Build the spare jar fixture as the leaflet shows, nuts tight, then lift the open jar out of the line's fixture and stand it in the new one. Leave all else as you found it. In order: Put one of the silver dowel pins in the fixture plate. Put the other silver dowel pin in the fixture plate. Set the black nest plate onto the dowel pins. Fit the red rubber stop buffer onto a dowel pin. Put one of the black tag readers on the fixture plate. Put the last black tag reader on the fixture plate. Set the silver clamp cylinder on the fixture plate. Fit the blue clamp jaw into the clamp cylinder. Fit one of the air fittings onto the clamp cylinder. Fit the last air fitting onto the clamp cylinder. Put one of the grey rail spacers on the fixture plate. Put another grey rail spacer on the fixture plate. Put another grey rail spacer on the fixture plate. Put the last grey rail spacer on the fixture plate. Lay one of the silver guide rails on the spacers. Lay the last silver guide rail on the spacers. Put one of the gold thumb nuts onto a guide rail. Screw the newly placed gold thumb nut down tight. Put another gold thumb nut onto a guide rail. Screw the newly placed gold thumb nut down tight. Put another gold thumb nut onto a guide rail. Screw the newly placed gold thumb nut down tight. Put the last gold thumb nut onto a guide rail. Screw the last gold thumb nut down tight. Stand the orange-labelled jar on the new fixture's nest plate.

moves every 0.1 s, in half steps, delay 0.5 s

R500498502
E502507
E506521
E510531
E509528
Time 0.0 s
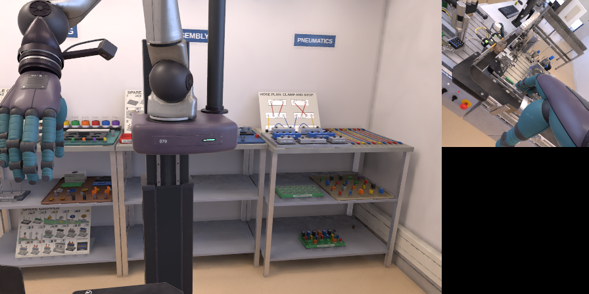C515 R437543374500600500525500403096t515488623i521606624m504606625r487607622l472604602e460435458

R500500502
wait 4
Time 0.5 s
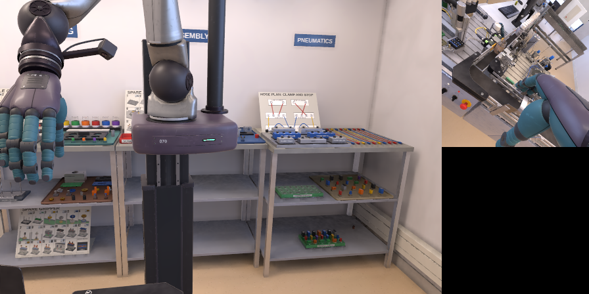C515 R437543374500600500525500403096t515488623i521606624m504606625r487607622l472604602e460435458

hold
hold
B500500502
B500500506
B500500511
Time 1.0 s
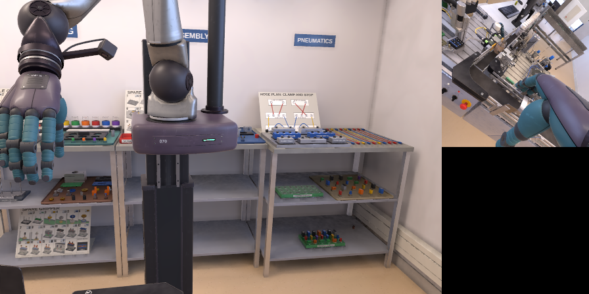C515 R437544374500600500525500403096t515488623i521606624m504606625r487607622l472604602e460435458

B500500516
B500500521
B500500526
B500500531
B500500536
B500500541
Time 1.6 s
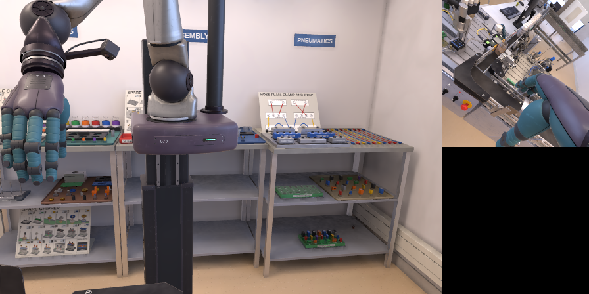C515 R439544373500600500527500404096t515488623i521606624m504606625r487607622l472604602e461435457

B500500545
B500500549
B500500553
B500500557
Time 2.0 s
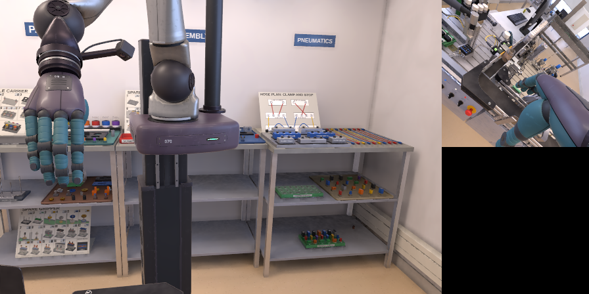C515 R450544371500600500535500406096t515488623i521606624m504606625r487607622l472604602e465435457

B500500561
B500500564
B500500567
B500500571
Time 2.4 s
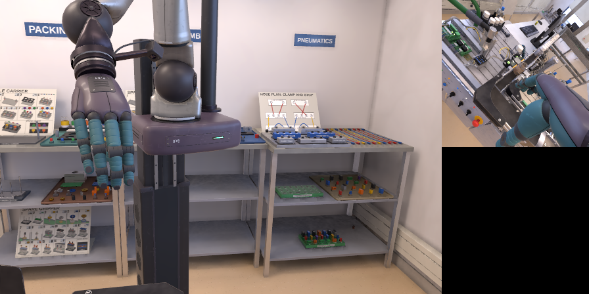C515 R468544371500600500548500412096t515488623i521606624m504606625r487607622l472604602e470435458

B500500574
B500500576
B500500578
B500500580
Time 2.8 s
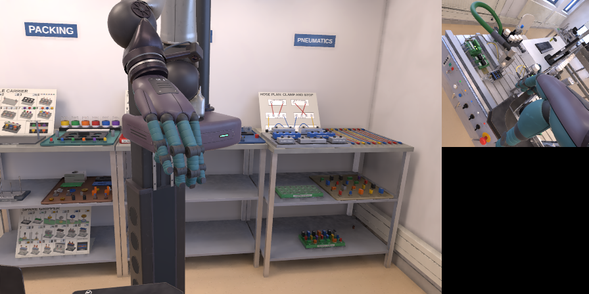C515 R491544374500600500564500423096t515488623i521606624m504606625r487607622l472604602e477435460

B500500582
B500500584
B500500585
B500500586
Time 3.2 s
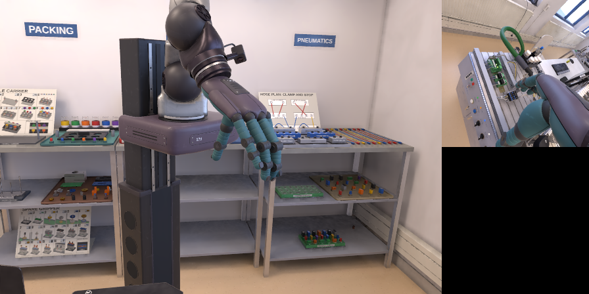C515 R518544383500600500579500439096t515488623i521606624m504606625r487607622l472604602e485435464

B500500586
B500500586
B500500587
B500500587
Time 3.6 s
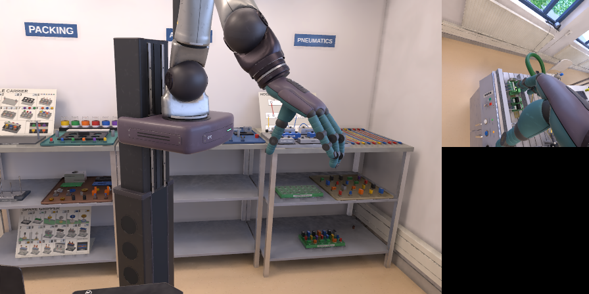C515 R544544400500600500592500461096t515488623i521606624m504606625r487607622l472604602e493435471

B500500586
B500500584
B500500583
B500500582
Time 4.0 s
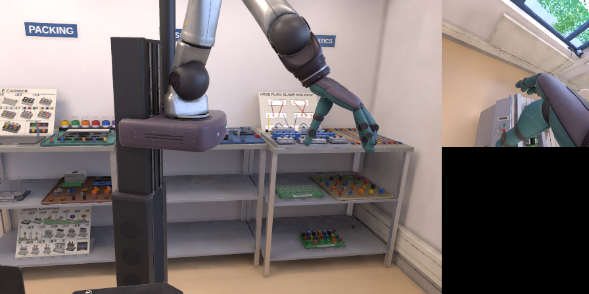C515 R566544424500600500599500486096t515488623i521606624m504606625r487607622l472604602e498435479

B500500580
B500500578
B500500576
B500500574
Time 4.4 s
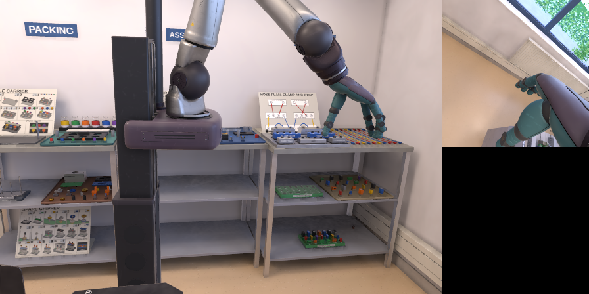C515 R581544453500600500599500512096t515488623i521606624m504606625r487607622l472604602e501435489

B500500571
B500500567
B500500563
B500500560
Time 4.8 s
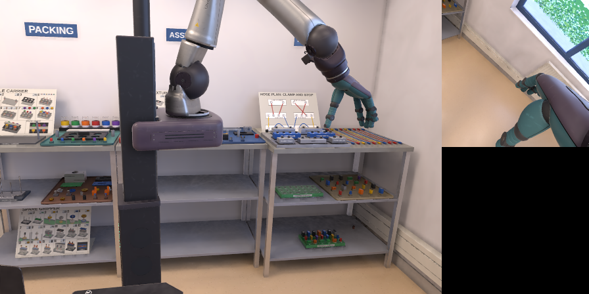C515 R588544483500600500593500536096t515488623i521606624m504606625r487607622l472604602e502435498

B500500557
B500500553
B500500549
B500500544
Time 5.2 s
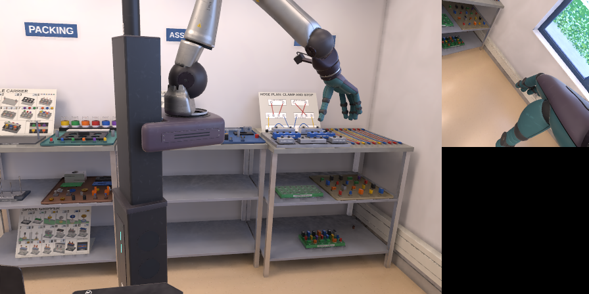C515 R588544509500600500584500554096t515488623i521606624m504606625r487607622l472604602e501435506

B500500540
B500500535
B500500530
B500500526
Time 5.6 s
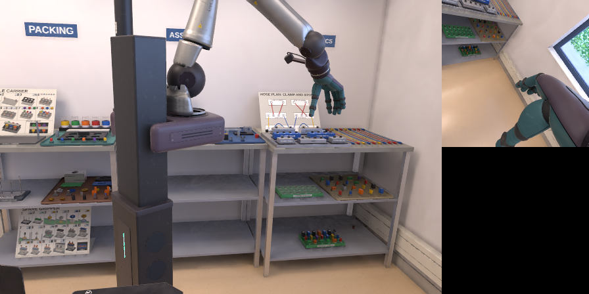C515 R584544530500600500574500568096t515488623i521606624m504606625r487607622l472604602e499435512

B500500521
B500500516
B500500510
B500500506
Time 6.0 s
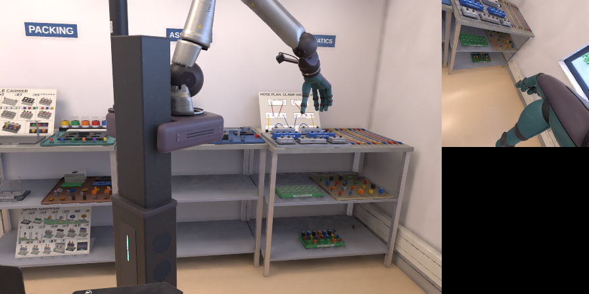C515 R579544544500600500565500576096t515488623i521606624m504606625r487607622l472604602e497435516

hold
hold
hold
B502500502
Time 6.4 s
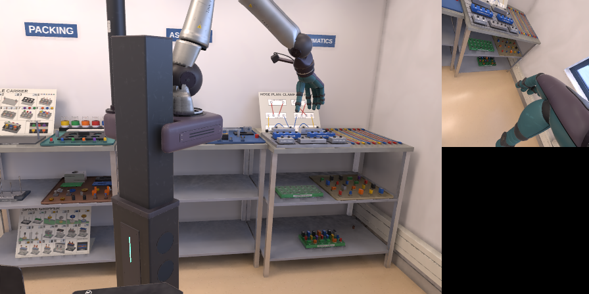C515 R576544551500600500561500580096t515488623i521606624m504606625r487607622l472604602e496435517

B507500506
B514501512
B522501518
B530502524
B537502530
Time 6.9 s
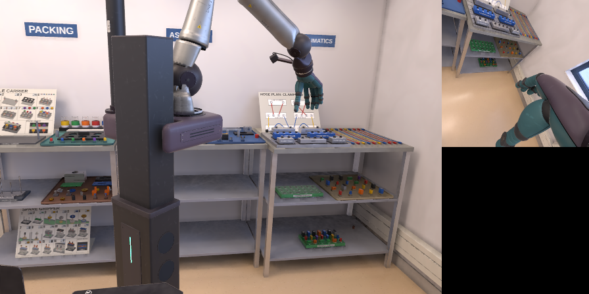C515 R576544552500600500560500580096t515488623i521606624m504606625r487607622l472604602e496435518

B543503536
B549504541
B554505545
B558505549
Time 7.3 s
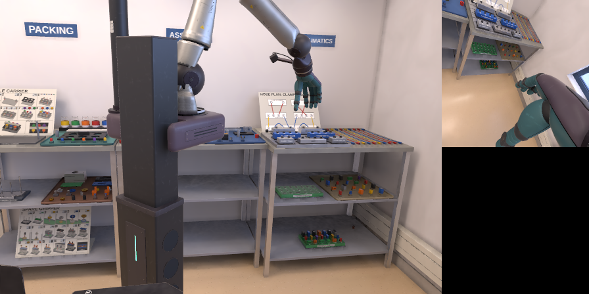C515 R577543562500600500557500582096t515488623i521606624m504606625r487607622l472604602e500435527

B562505552
B565506555
B568506557
B569507558
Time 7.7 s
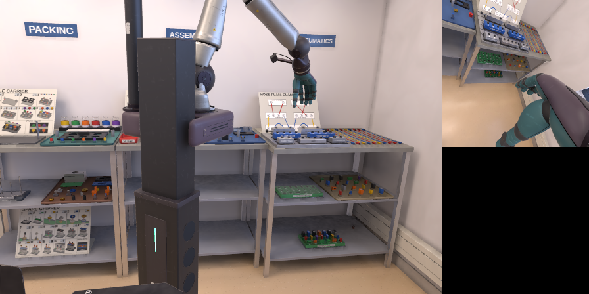C515 R580543591500600500547500588096t515488623i521606624m504606625r487607622l472604602e506435549

B569507558
B569507558
B568506557
B566506555
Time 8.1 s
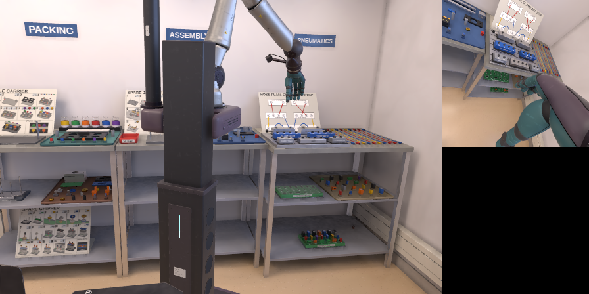C515 R577544632500600500532500595096t515488623i521606624m504606625r487607622l472604602e511435579

B563505553
B559505550
B555504546
B550504542
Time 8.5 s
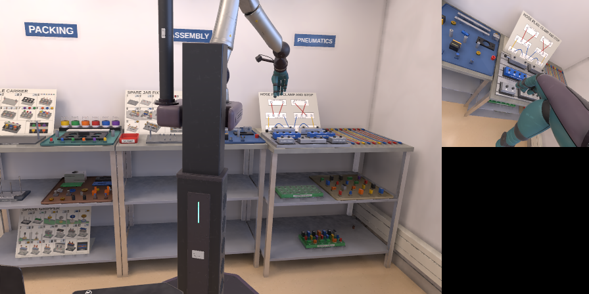C515 R566544677500600500515500599096t515488623i521606624m504606625r487607622l472604602e511435613

B545503537
B538503532
B531502526
B524502520
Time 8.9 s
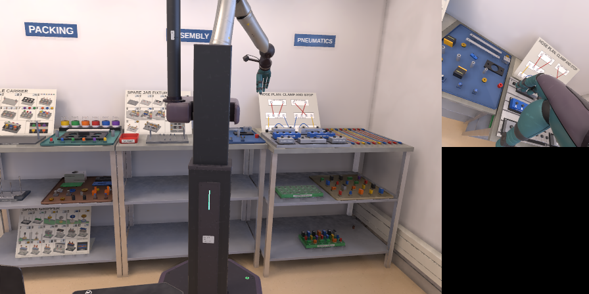C515 R550544714500600500499500600096t515488623i521606624m504606625r487607622l472604602e506435641

B517501514
B509500508
hold
hold
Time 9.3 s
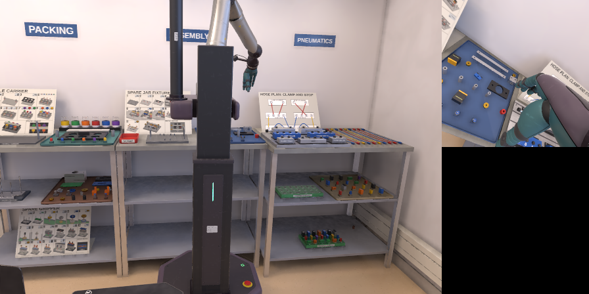C515 R535544738500600500489500599096t515488623i521606624m504606625r487607622l472604602e500435659

hold
hold
hold
hold
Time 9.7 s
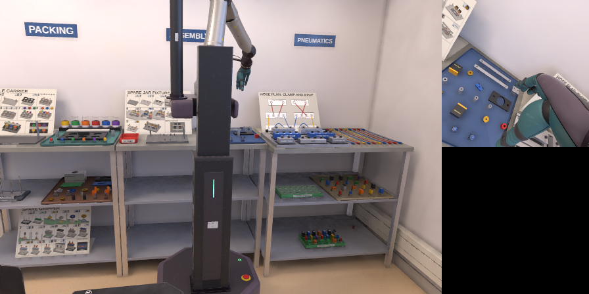C515 R530544746500600500485500599096t515488623i521606624m504606625r487607622l472604602e498435664

hold
hold
Ri499500500m500495500r500499500
Ri497500500m500471496r500482501l500495503
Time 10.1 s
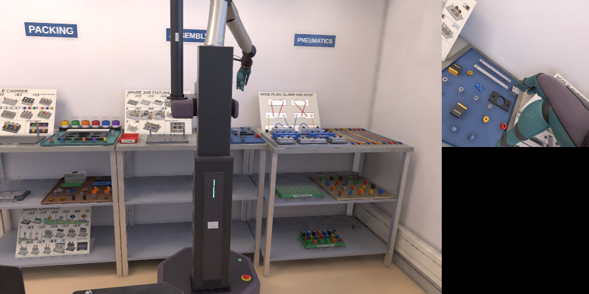C515 R530543745500600500485500599096t515488623i521606624m504606625r487607622l472604602e498435664

Ri495500500m501447477r501452490l503467506
Rm502448460r502438461l507440489
Ri497500500m502470456r502457450l507444460
Rl502472455
Rm500499489r501498481
Rm500499497l500502491
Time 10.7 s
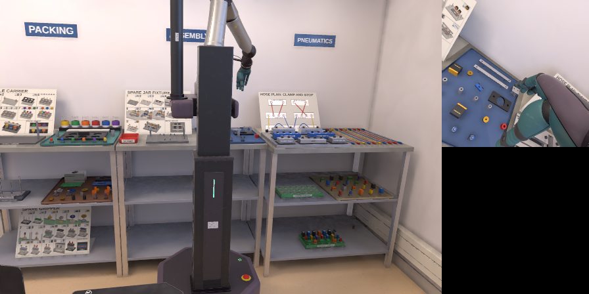C515 R530544745500600500485500599093t515488623i519606624m504586623r488594623l472601604e498435664

Rt500504501i500493501r500500495l501500496
R500504490t500512501i500484501
R499510480t500514501i500485501
R500518462t500513500i500489500
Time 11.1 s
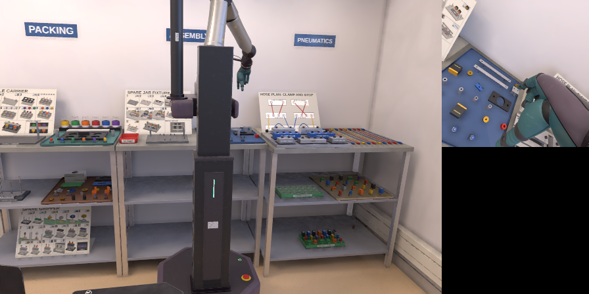C515 R530544745500600500485500599072t515488623i515605624m506544576r490540573l478538566e498435664

R500526447500498500500i500498500
R500528445t500510501i500487500m500500499r500500499l500500499
R501522454t500504500i500498500r500501500
R499514469t500513499i500488499m500500498r500500499l500500498
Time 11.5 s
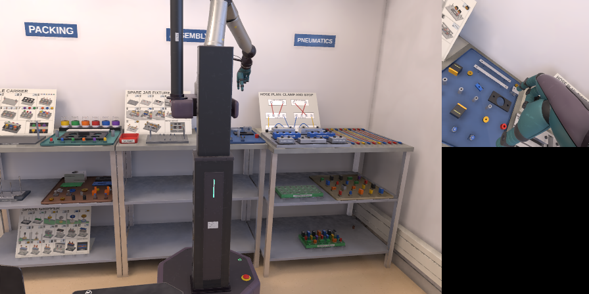C515 R530544745500600500485500599057t515496624i515593625m506543575r490540566l479539560e498435664

Rt500499500i500505500m500500501r500500501l501500500
Rm500500501l500500501
Rt500494500l500500501
R500500498
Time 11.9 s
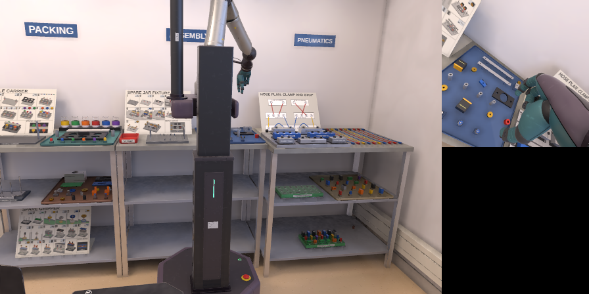C515 R530548738500600500484500599039t515509625i515581625m506543574r490540566l479539560e499434662

hold
Rt500506500i500495500
R492508497t500514500i500488500
R483520495i500488500
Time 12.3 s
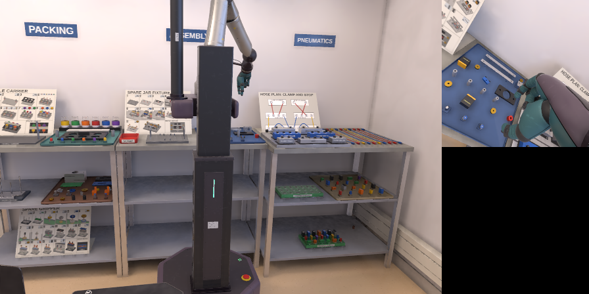C515 R530549735500600500484500599039t515510625i515584625m506543574r490540566l479539560e499434661

R459546492t500510500i500488500
R437568488t500501499i500496499
R419588486t501514497i502483496m500500498r500500498l501500498
R410600482502500500500t500502500i500497500m500501500r500500499l501500500e521522558
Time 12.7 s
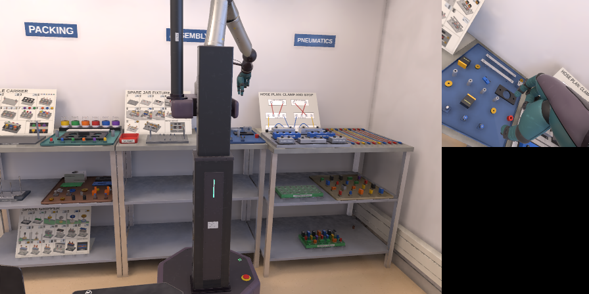C515 R530549735500600500484500599032t515514624i515580626m506543574r490540566l478539560e499434661

R402608479t499501501m500500501e503530585
R396612476500500500500t501509498i501492498m500500499l500500499e479542610
R396616476t500503499i500497499m500499500l499500500
R396620478t500498501i499504501m500500501r500500501l500500501
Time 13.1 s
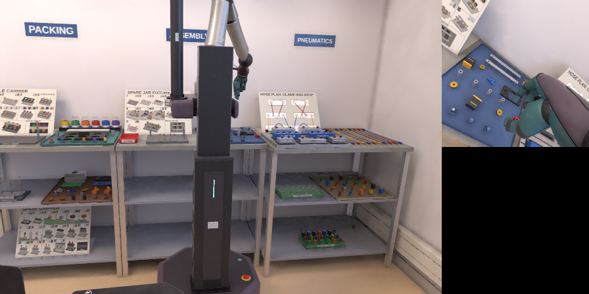C515 R521558734500600500484500599015t515525623i516567624m506543574r490540566l479539559e501436665

R400620477t499493502m500500501e390594649
R406614477i499505501e356608636
R418600481e338612608
R440578485e357598573
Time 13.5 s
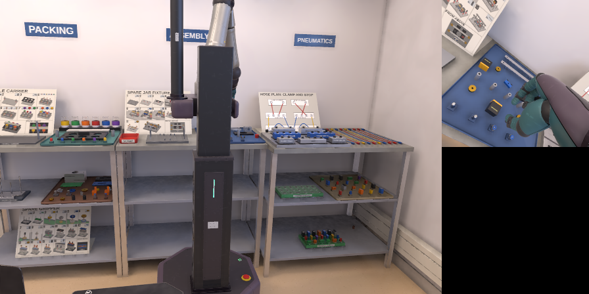C515 R505576731498600500483500599003t516533622i517559623m506543573r490540565l479539559e500441680

R461552490e390574542
R481530493
hold
R498504498
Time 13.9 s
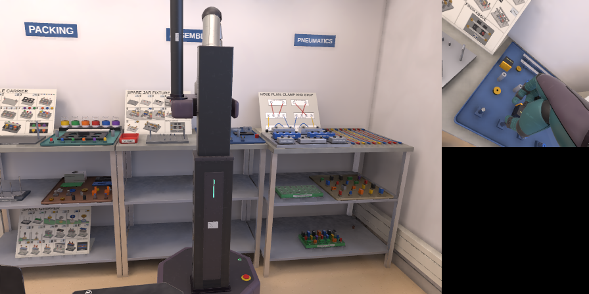C515 R489595728499600500484500599013t515527624i515567625m506543574r490540566l479539560e481457702

hold
hold
hold
hold
